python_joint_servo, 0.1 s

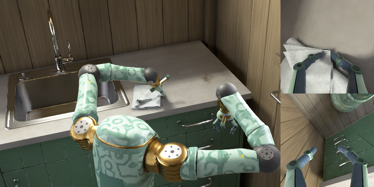R joints 108 72 -70 125 106 -108 -49, 323 -234 993, 10 3 -99, -26 96 0, 36, tips 0 -24 97, 0 23 97. L joints 124 35 -122 93 -102 53 -64, 555 139 926, 58 0 -81, -49 -80 -35, 14, tips 0 12 96, 0 -13 96. Torso joints 272. Camera -764 -604 1856, 71 47 -52, 51 -86 -7
right.servo_j([1.879, 1.258, -1.215, 2.185, 1.857, -1.877, -0.854])
right.gripper.move(0.036)
right.move_thumb(0.000, -0.024, 0.097)
right.move_index(0.000, 0.023, 0.097)
left.servo_j([2.166, 0.615, -2.130, 1.617, -1.774, 0.926, -1.111])
left.gripper.move(0.014)
left.move_thumb(0.000, 0.012, 0.096)
left.move_index(0.000, -0.013, 0.096)
torso.move(0.272)

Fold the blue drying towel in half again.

right.move_thumb(0.000, -0.023, 0.096)
right.move_index(0.000, 0.023, 0.096)
left.servo_j([2.134, 0.628, -2.069, 1.515, -1.561, 0.951, -1.292])
left.gripper.move(0.003)
left.move_thumb(0.000, 0.007, 0.094)
left.move_index(0.000, -0.006, 0.094)
